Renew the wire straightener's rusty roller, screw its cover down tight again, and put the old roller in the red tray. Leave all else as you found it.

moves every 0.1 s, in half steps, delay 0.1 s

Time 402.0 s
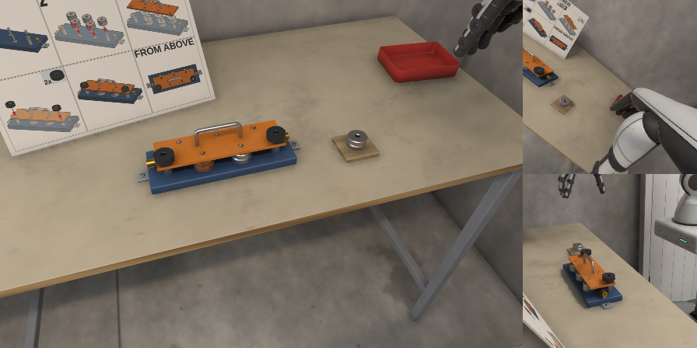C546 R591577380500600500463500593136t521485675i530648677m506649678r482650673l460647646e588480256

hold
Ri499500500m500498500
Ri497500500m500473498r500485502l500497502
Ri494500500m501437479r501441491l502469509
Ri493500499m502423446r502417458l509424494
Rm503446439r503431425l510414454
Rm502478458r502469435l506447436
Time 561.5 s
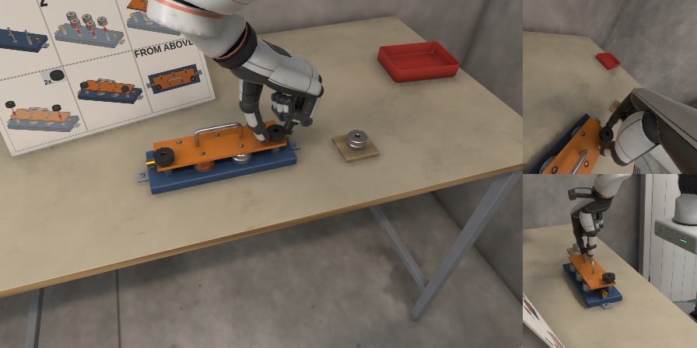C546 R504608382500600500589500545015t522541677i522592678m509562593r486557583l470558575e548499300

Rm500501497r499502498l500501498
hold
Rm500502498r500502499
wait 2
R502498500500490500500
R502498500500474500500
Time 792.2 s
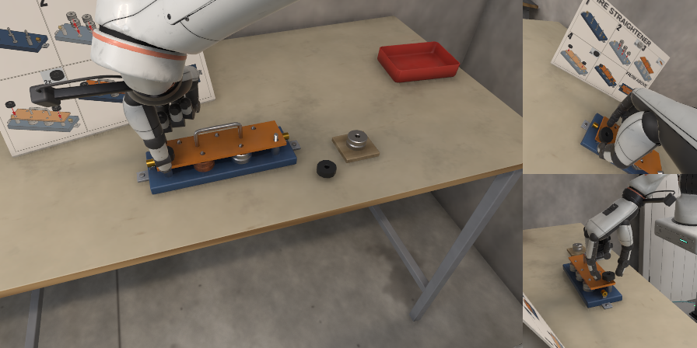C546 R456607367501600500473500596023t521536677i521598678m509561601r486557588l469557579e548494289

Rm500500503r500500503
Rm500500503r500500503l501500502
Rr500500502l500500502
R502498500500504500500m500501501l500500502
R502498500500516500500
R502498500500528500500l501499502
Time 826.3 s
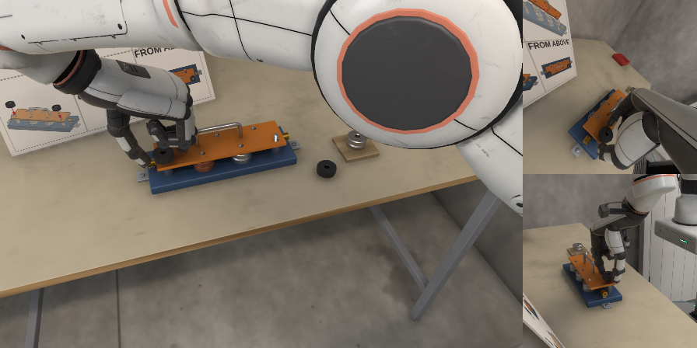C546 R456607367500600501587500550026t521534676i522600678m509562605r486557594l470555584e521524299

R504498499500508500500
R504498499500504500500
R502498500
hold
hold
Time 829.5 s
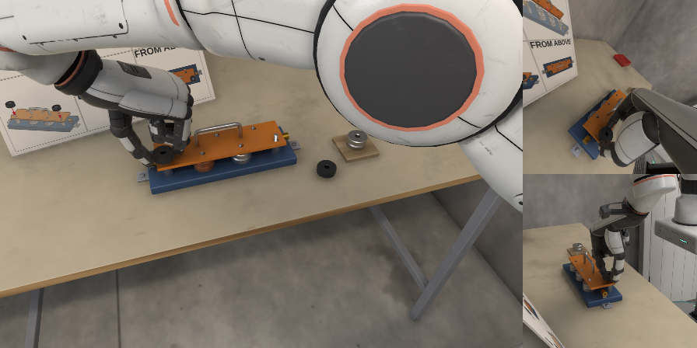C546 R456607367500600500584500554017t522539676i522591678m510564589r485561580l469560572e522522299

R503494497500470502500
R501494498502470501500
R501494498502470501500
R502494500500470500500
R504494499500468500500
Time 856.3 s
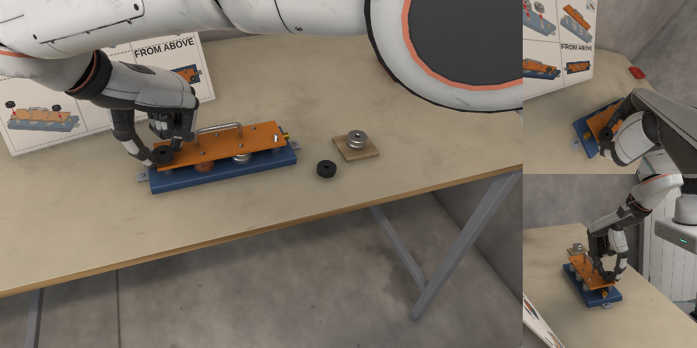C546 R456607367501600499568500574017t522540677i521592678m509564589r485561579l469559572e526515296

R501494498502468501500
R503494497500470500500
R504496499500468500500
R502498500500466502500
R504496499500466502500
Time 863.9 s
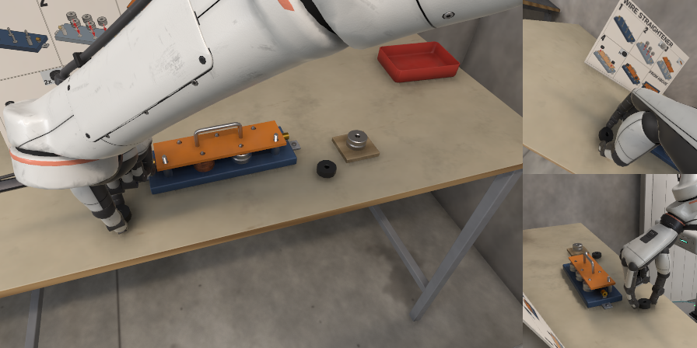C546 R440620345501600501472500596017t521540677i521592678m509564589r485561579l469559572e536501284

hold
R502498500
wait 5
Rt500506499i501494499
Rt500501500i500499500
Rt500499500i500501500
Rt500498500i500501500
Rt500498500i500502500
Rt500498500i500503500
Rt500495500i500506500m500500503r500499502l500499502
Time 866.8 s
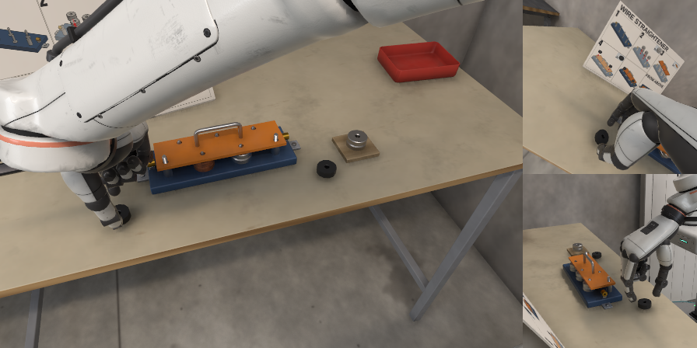C546 R440614345501600501472499596028t522532677i522601678m509562605r486557594l470555585e538499283

R507428504t500492500
R518426514
R536430528
R552446540498500500500
R561464551
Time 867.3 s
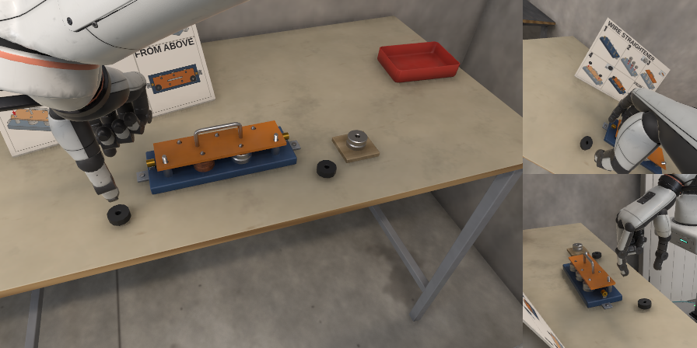C546 R444596348500600501472499596045t521521677i522612678m509562605r486557594l470555585e547493281

R564480558
R567490559
R569494559500500500500
R571498558
R565498553
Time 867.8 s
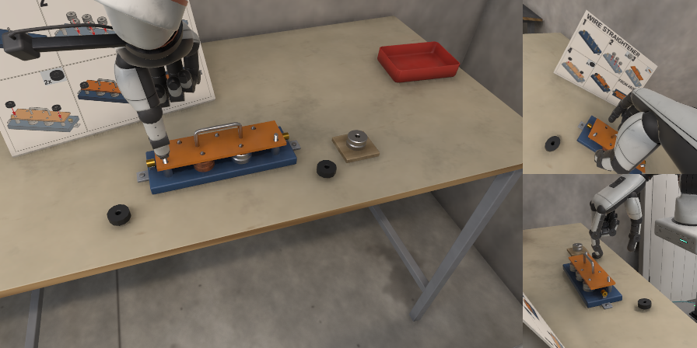C546 R461591364500600500471500596045t521521677i521612678m509562605r486557594l470555585e558488283

R560498549
R550498543
R542498535
R534496528
R529496524
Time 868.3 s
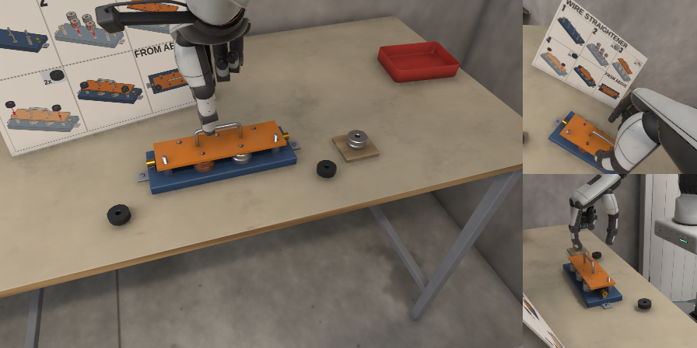C546 R475591376500600500471500596045t521521677i521612678m509562605r486557594l470555585e563487285

R520498515
R510498506500500500500
hold
hold
hold
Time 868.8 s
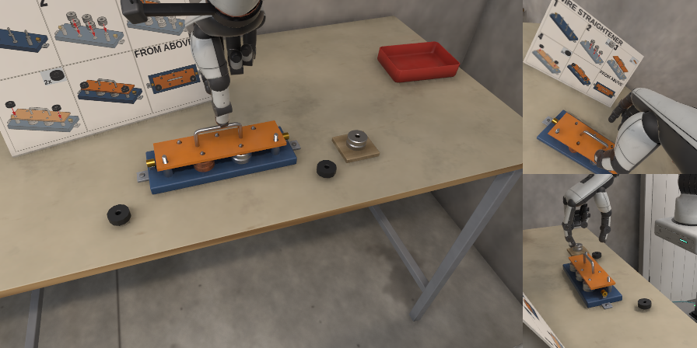C546 R479591380500600500471500596045t521521677i521612678m509562605r486557594l470555585e565486286

Rt500499500i500502500m500500501
Rt500492501i502510501m499501512
Rt500480502i506523502m498516546
Rt500472500i508526500m498546565
Rt500475498i508521498m501575553
R504498499t500483497i507514497m502566525
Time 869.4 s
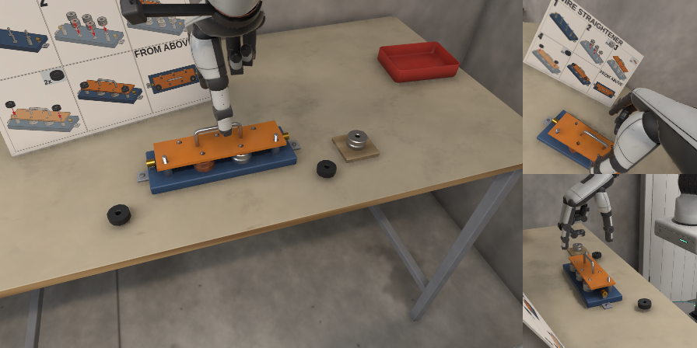C546 R479591380500600500471500596084t521501678i527635680m507578653r486557594l470555585e565486286

Ri504508498m502540504
Rm501517500
hold
R502500500t500505501i500492501m500492500
R502504500t500511501i500486501m500488500
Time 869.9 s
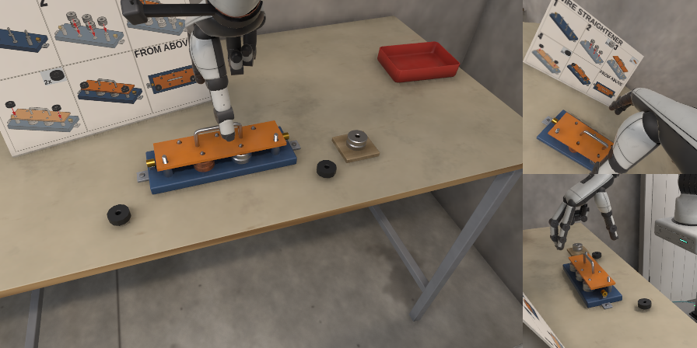C546 R479591380500600500471500596136t521484675i534648677m509649678r486557594l470555585e565486286

R502508500t500516501i500486501m500488500
R502508500t500513500i500488500m500489500
R502508500t500512500i500489500m500488500
R502508500t500513500i500489500m500488500
R501510498t500514500i500489500m500488500
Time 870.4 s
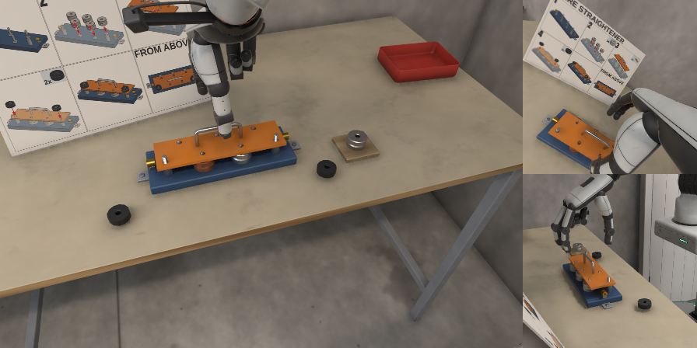C546 R479593380500600500471500596100t522505676i533626678m509628678r486557594l470555585e564487287

R501512498t500512500i500489500m500488500
R501510498t500510500i500489500m500488500
R502508500t500510500i500488500m500488500
R502508500t500509500i500488500m500488500
R502510501t500509500i500487500m500488500
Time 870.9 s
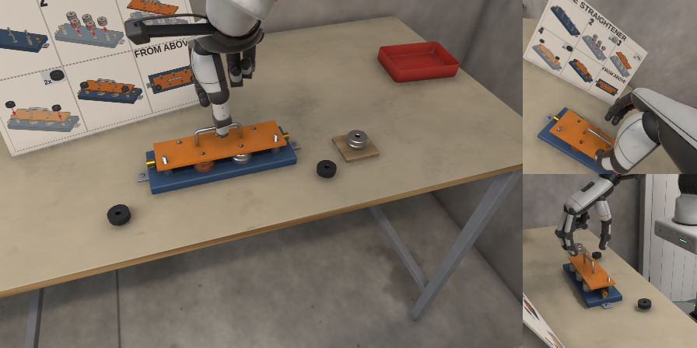C546 R479596380500600500471500596067t522522677i533609678m509610678r486557594l470555585e563487288

R502508500t500509500i500487500m500488500
R502508500t500509500i500488500m500488500
R502508500t500510500i500494500m500495500
R502510500t500510500i500496500m500495500
R502510500t500503499i500496499m500497499r500500499l500500499
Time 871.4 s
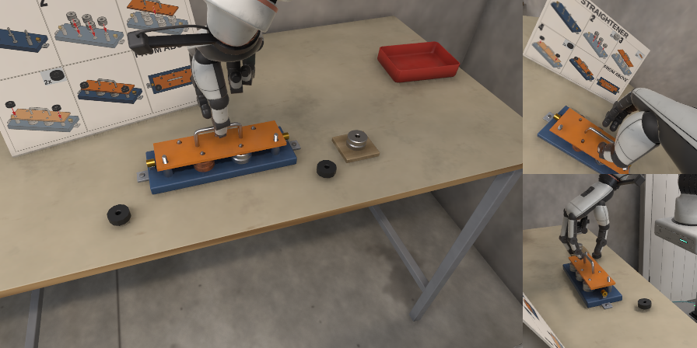C546 R479600380500600500471500596032t522538677i534591678m509592678r486557594l470555585e562488289

R504510499t499500500i500499500m500498500r500501500l501500500
R504508499t500499500r500500501l501500500
R504508499t501510498i499496499m500496499r500500499l500500499
R501508498t500501500i500501500m500499500r500500501l500500501
R501508498t500502500i500499500m500499500r499500500l500500501
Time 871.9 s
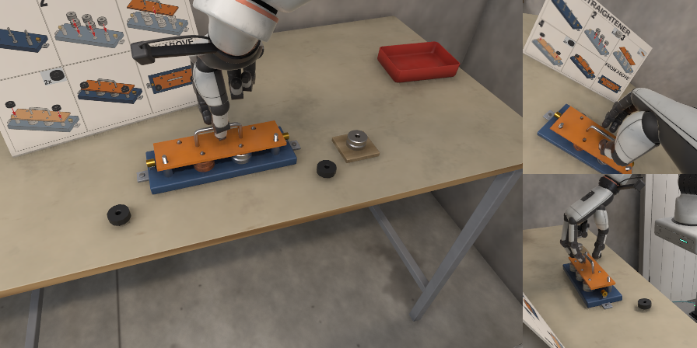C546 R479603380500600500471500596021t522545675i533586678m509588677r486557593l470556584e561489290

R502504500t499498501i501503500m500502500r500500501l500500501
R502500500m500501500
Ri500501500
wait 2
Rt500504500i500496500m500496500
hold
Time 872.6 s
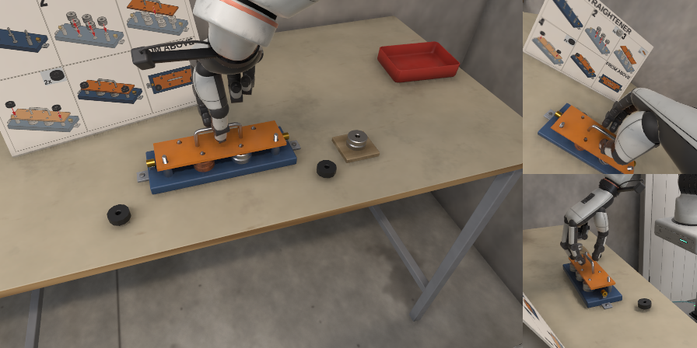C546 R479604380500600500471500596024t521543676i534589678m509589678r486557594l470555585e560489290

Rt500504500i500495500m500495500
Rt500504500i500495500m500495500
Ri500495500m500495500
Rt500504500i500495500m500495500
Rt500504500i500495500m500495500
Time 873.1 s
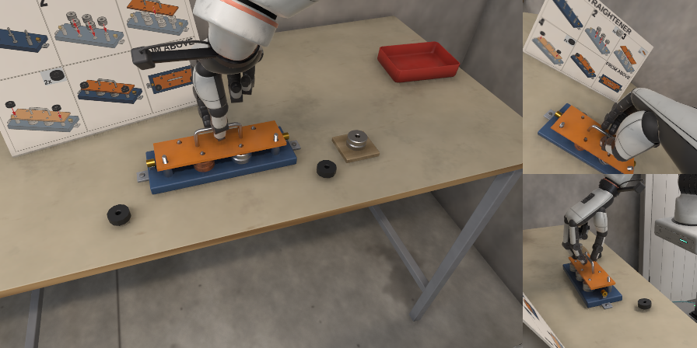C546 R479604380500600500471500596012t522549676i534582678m509583678r486557594l470555585e560489290

Rt500504500i500495500m500495500
Rt500499500i500497500m500499500
Rt501508497i499496498m500497498r500500498l501500498
Rt502517494i498493497m499493496r500500496l501500496
Rt502525491i497489495m499489494r500500496
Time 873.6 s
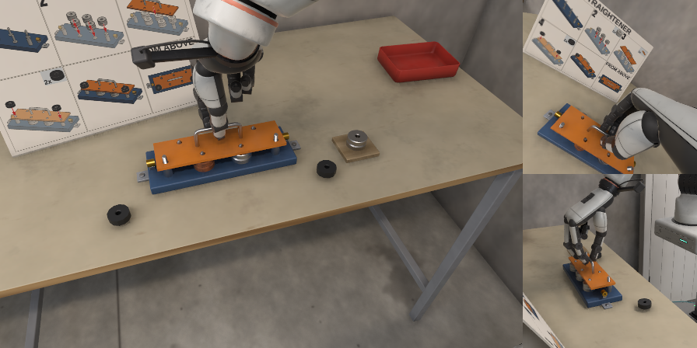C546 R479604380500600500471500596005t522551676i534577678m509578678r486557594l470556585e560489290

Rr500500496l501501496
Ri498488496m499489495r500500496l501501496
Rr500500496
Rr500501496l500501497
Ri497489495r500501496l500501497
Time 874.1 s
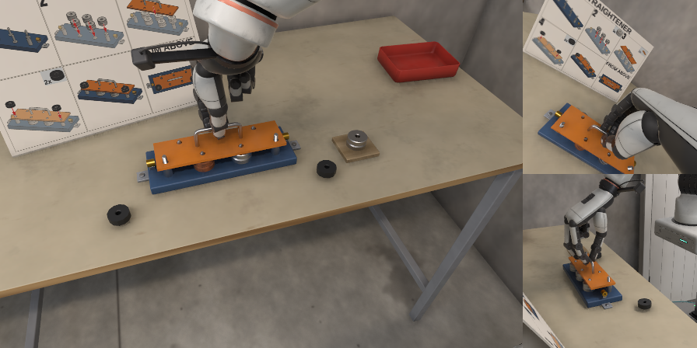C546 R479604380500600500471500596002t522554676i534577678m509577677r486557587l470557578e560489290

hold
Rr499501496l500501497
hold
R502492500
R502490500r500502499l500501498
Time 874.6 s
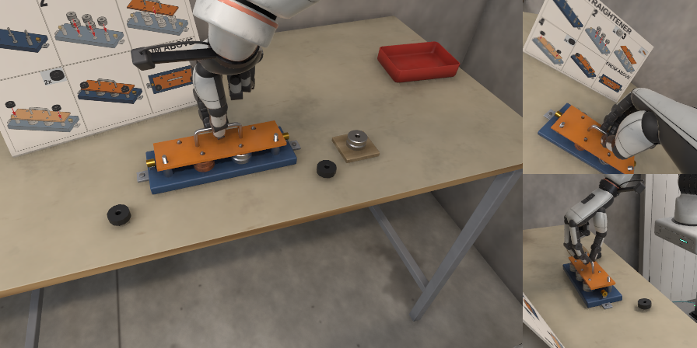C546 R479604380500600500471500596002t521554676i534577678m508577677r486558582l470558574e560489290

R504486499
R504482499
R502480500r499502499
R502482500
R502478500
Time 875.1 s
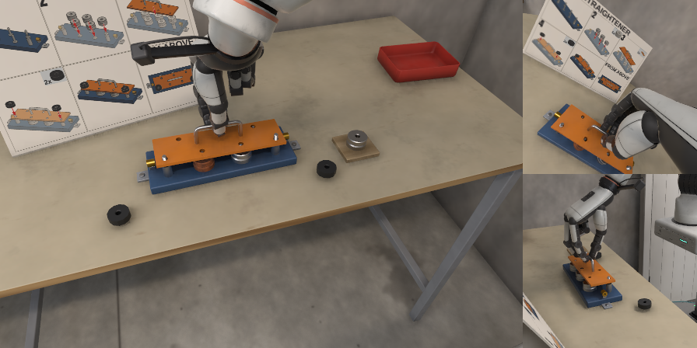C546 R479602380500600500471500596002t521554676i534577678m509577678r486560580l469559572e561489290

R504478499
R504480499
R502482500
R501480498
R501480498
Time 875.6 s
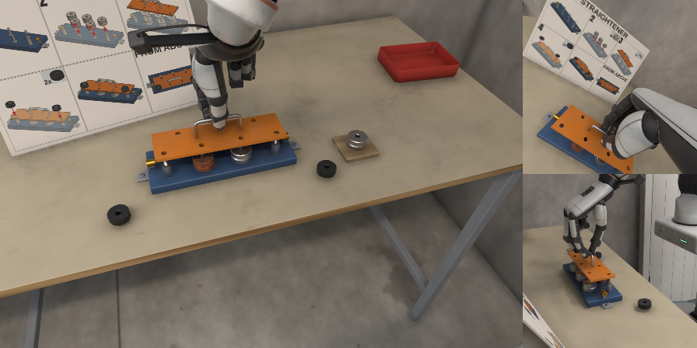C546 R479599380500600500471500596002t521553676i534577678m509577678r485561579l469559572e562488289

R502482500
R502486501
hold
hold
R505492488
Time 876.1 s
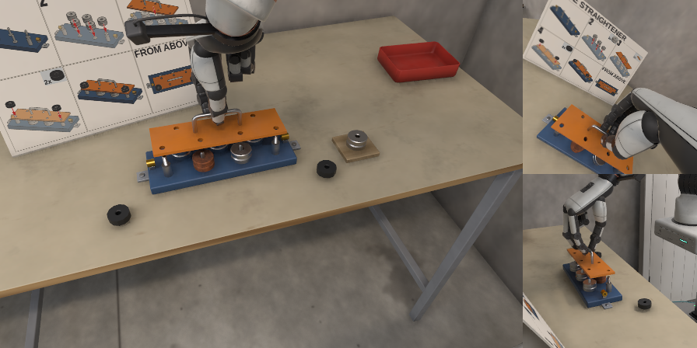C546 R479596380500600500471500596002t521554676i534577678m509577678r485561579l469559572e563487288

R507492480
R510492473
R512494468
R513492464
R514492459
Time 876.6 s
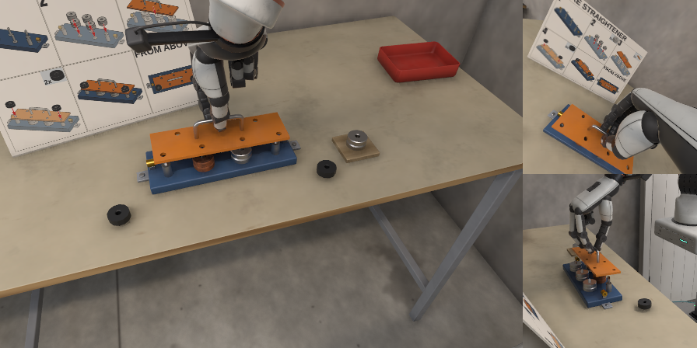C546 R480596375500600500471500596002t521553676i534577678m509577678r485561579l469559572e565486285

R514492457
R515492455
R515492455
R515496455
R516506457
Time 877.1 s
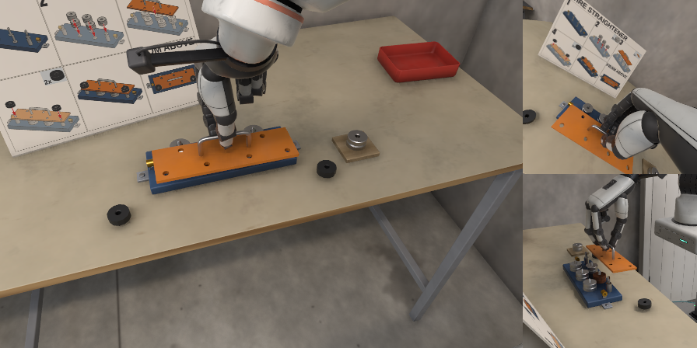C546 R484596364500600500471499596002t521553676i534577678m509577678r485561579l469559572e571483278

R515518461
R510528473
R507536486
R505538495
R503532497
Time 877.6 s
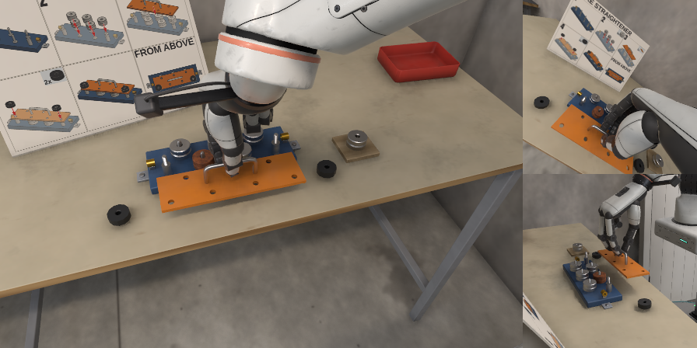C546 R486603355500600500471500596002t521553676i534577678m509577678r485561579l469559572e572482276

R503524497
R502516500
R504512499
R504510499
R504508499
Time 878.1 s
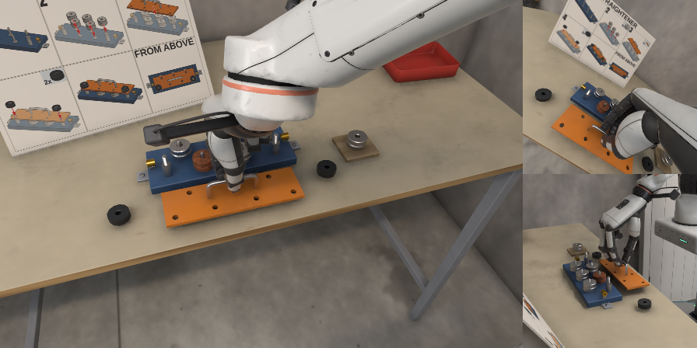C546 R486611355500600500471500596002t521553676i534577678m509577678r485561579l469559572e568484279

R504504499
R504500499
hold
hold
R502492500
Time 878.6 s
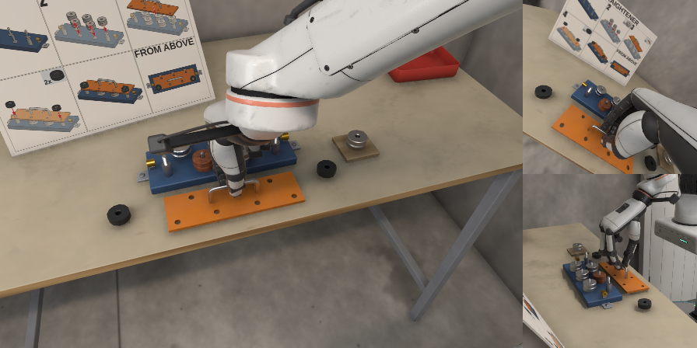C546 R486614355500600500471500596002t521553676i534577678m509577678r485561579l469559572e567484279

hold
R502494500
hold
R502496500
hold
R504496499
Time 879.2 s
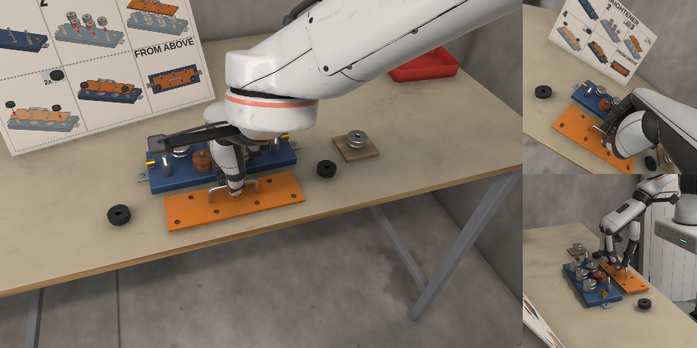C546 R486614355500600500471500596002t521553676i534577678m509577678r485561579l469559572e567484280

R504496499
R502498500
hold
R502498500
R504498499500500502500m499488494
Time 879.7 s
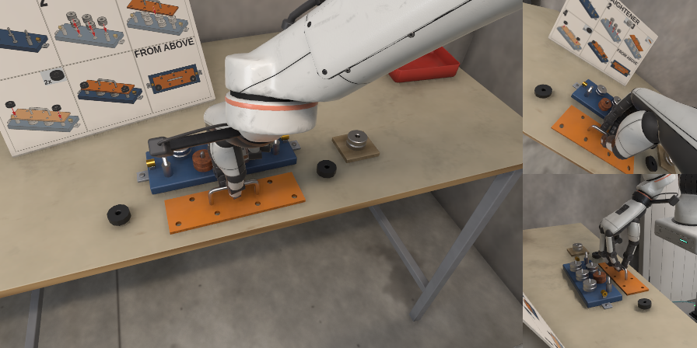C546 R486615355500600500471500596002t521553676i534577678m508577678r485561579l469559572e566485280

hold
R504500499
hold
R502494500
hold
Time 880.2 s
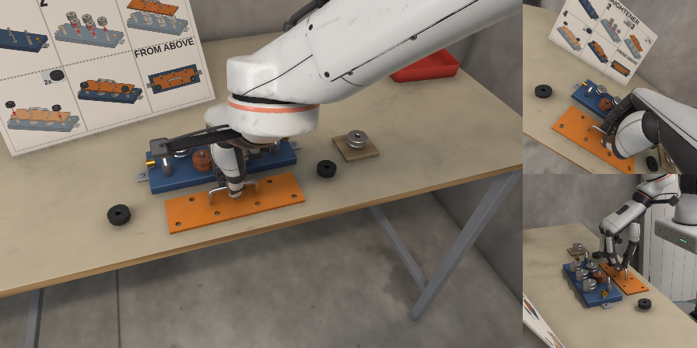C546 R486615355499600500471500596002t521554676i534577678m508577677r485561579l469559572e566484280

R504494499
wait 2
R502494500
hold
R501496498
R501502498t501517494i498492497m500491496
Rt501506498i499497499m500497498
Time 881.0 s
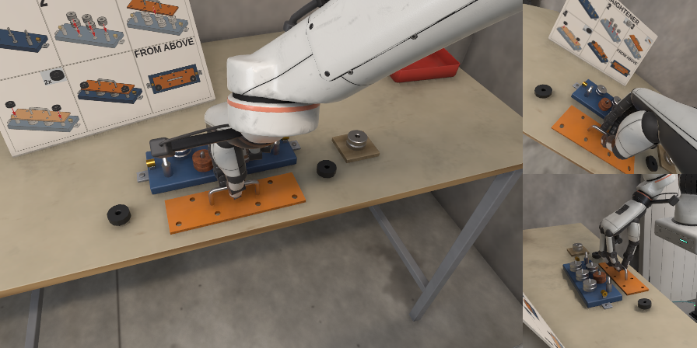C546 R486615355499600500471500596002t521553676i534577678m508577677r485561579l469559572e566484280

R502500500t500499500i500501500m500501500
Rt500499500i500501500m500501500
Rt500498500i500502500m500502500
Rt500498500i500502500m500502500
Rt501495500i500507500m500507500r500499502l500499502
Rt501492500i500510500m500510500
Rt500494500i500509500m500509500r500497508l500499506
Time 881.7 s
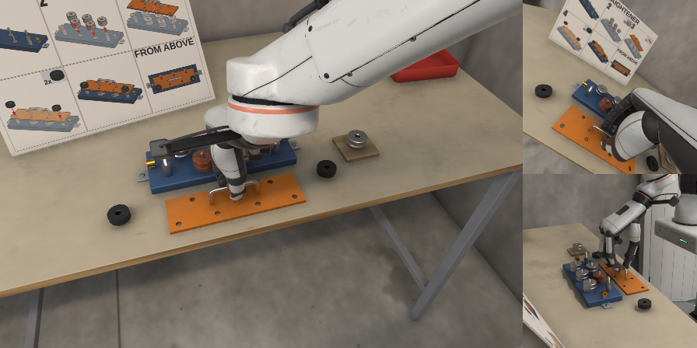C546 R486615355499600500471500596014t521548676i534583678m508583678r485560581l468559573e566485280

Rr500498506l501497509
hold
Rr500500503l501500504
Rm501500500r500500503l501500503
Rr500500503
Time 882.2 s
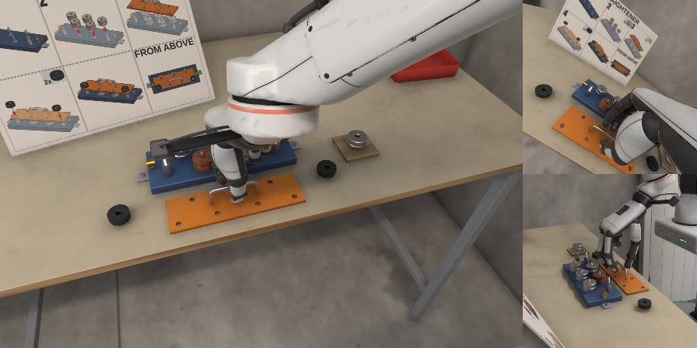C546 R486615355499600500471500596026t521543676i534590678m508590678r486558588l469556582e566485280

Rr500500503
Rr500500503
hold
R502496500r500499502
R502490500
R504480499
R504472499
